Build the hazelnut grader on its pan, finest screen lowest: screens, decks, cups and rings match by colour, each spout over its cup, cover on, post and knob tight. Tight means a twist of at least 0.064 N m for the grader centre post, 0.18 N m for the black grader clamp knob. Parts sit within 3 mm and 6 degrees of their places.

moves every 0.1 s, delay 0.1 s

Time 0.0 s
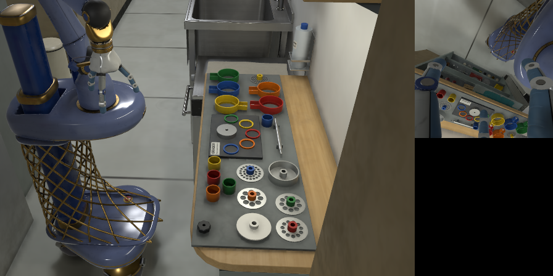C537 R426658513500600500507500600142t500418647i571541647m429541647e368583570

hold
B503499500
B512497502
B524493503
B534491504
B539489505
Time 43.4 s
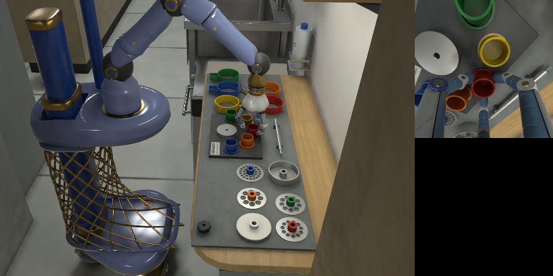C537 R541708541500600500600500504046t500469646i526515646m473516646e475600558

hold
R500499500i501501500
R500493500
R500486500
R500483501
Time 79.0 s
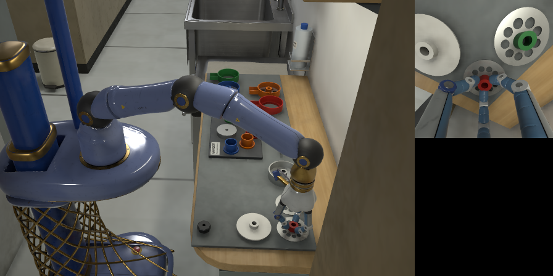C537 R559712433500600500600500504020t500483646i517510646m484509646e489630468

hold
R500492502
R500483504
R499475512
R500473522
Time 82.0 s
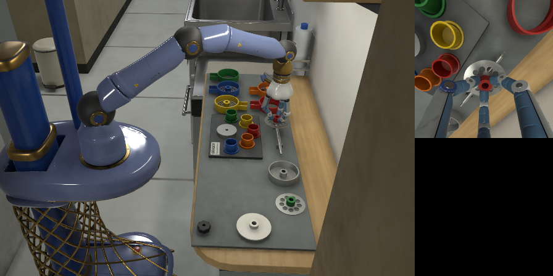C537 R562700547500600500600500504020t500484646i516511646m485509646e486620524

hold
B500503500
B500511500
B500523500
B500534500
B500541500
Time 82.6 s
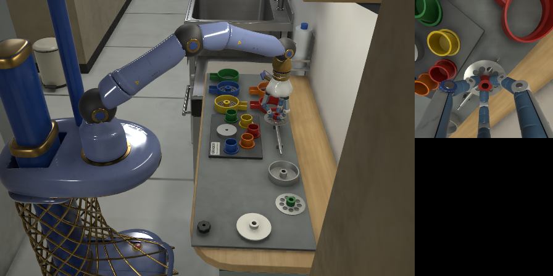C537 R562700555500600500600500504020t500484646i516511646m485509646e486620532

B500542500
R500500500 B500538500
B500531500
Rt500508496m509498496 B500520500
hold
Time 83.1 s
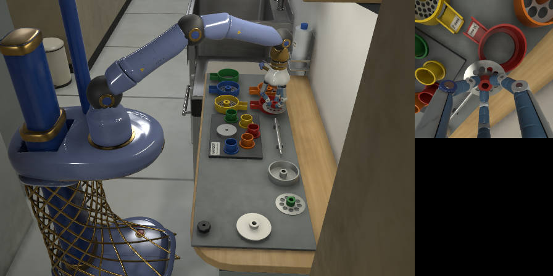C537 R563700573500600500600500504020t500484646i516511646m485510646e487620550

hold
hold
hold
R500500509
R500500518
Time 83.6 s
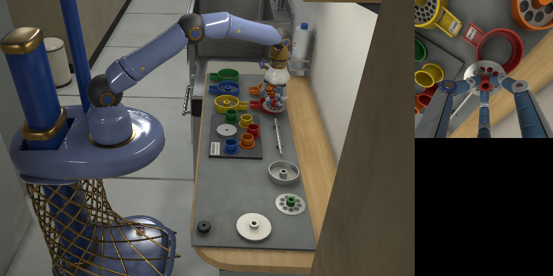C537 R563700574500600500600500504020t500485645i516511646m485510646e487620550

R500501527
R500502530
R500505526
R500508519
R500506510
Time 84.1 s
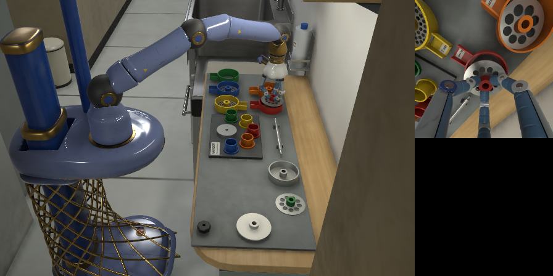C537 R563702587500600500600500504020t500485645i516511646m485510646e489628557

hold
hold
hold
R499501499
R498502499
R498505499
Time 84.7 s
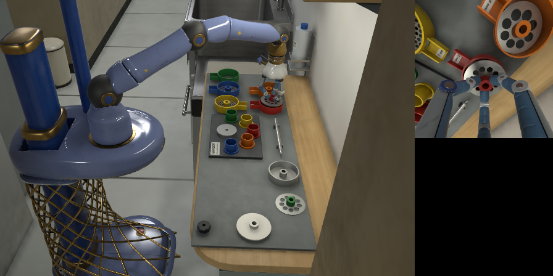C537 R563703588500600500600500504020t500485645i516511646m485510646e488628557

R499508500
R500510500
R500511500t500506497m510497496
R500510500
R500509500
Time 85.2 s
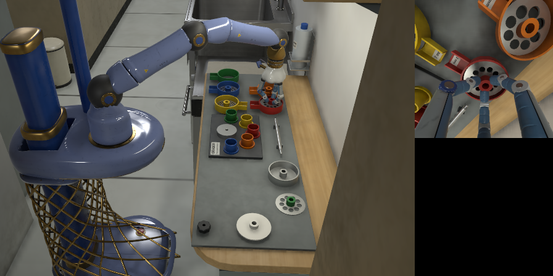C537 R562708588500600500600500504020t500485645i516511646m485510646e489629557

R500506500
R499504500
R500502500
hold
Rt500507497i487494494m511496496
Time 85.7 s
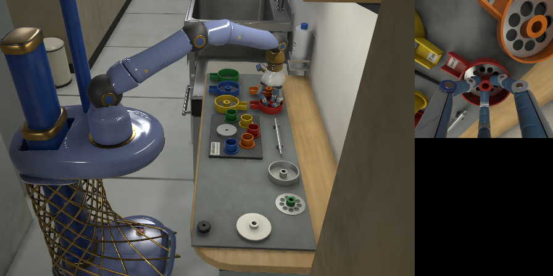C537 R562710588500600500600500504020t500485645i516511646m485510646e489630558

Rt500509496i485493493m513496495
Rt500507497i488495495m510497496
Rt500502499i496498499m503499499
Rt500499500i501500500m499500500
Rt500498500i501501500m499501500
Rt500498500i502501500m498501500
Rt500498500i502501500m498502500
Rt500497500i503501500m497502500
Ri502501500m498501500
Rm499500500
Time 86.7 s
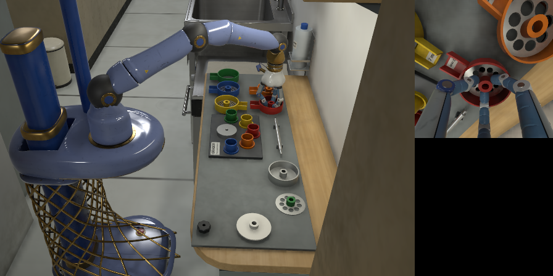C537 R562711588500600500600500504027t500481646i519512646m481512646e489630558

Ri502502500
R500499499
R500491499i503502500
R500481498
R499472492t500498500i500499500
R499468483m499500500
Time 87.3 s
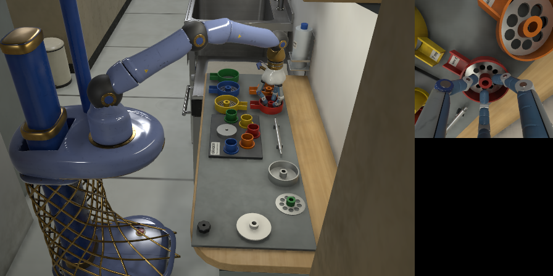C537 R562706587500600500600500504030t500480646i521514646m481512646e488627556

R499474468t500497500i499498500
R499484454t500498501m498500500
R499494446
R500499443
R500503443
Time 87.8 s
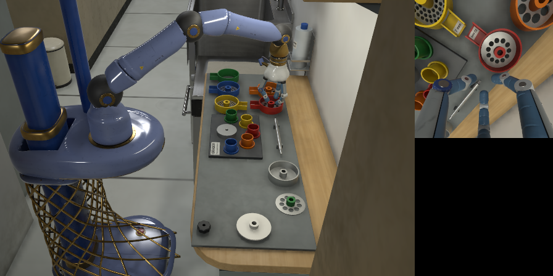C537 R562697567500600500600500504032t500476647i521512646m479512646e485615545

R501504443
R501504442
R500503442
R500503443
R500503443
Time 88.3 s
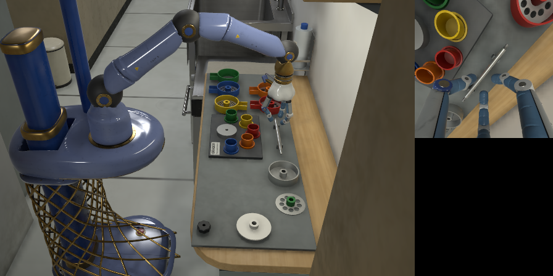C537 R562698537500600500600500504032t500476647i521512646m479512646e485611531

R500503443
R499503444
R499503444
R499503444
R500503443
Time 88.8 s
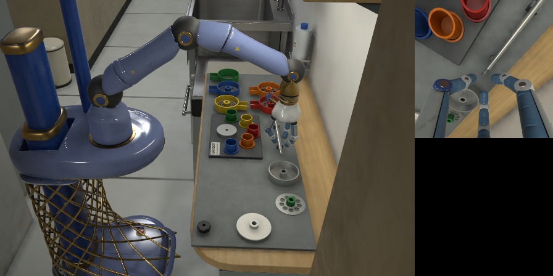C537 R562700508500600500600500504032t500476647i521512646m479512646e486613518

R500504443
R500504444
R500503443
R500503443
R501503446
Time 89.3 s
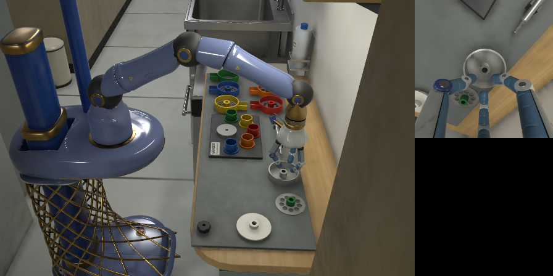C537 R562702478500600500600500504032t500476647i521512646m479512646e488621503

R501506453
R501508460
R501512473
R500513484
R500509493
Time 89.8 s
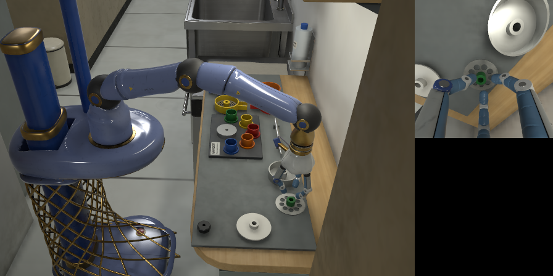C537 R562706458500600500600500504032t500476647i521512646m479512646e490633493

hold
hold
R500500501500501500500
hold
R500500500
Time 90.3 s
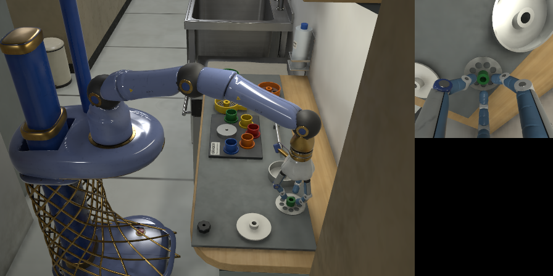C537 R562708457500600500600500503032t500476647i521512646m479512646e490634493

hold
R500500500t500503500i498499500m502499500
R499505501t500505500i496498500m504498500
R498510501t500505500
R499511501t500505500i496497500m504498500
R500509500t500505500i496497500m504498500
Rt500500499m504498500
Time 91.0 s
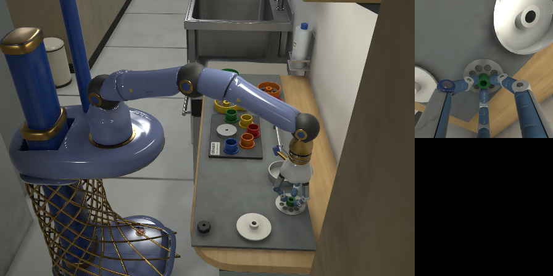C537 R562711457500600500600500503023t500481647i517510647m483510646e491634493

R500502500t500503498i497498498m503498498
Rt500507496i491495495m508495495
Rt500512495i487493493m513493493
Ri487493493
hold
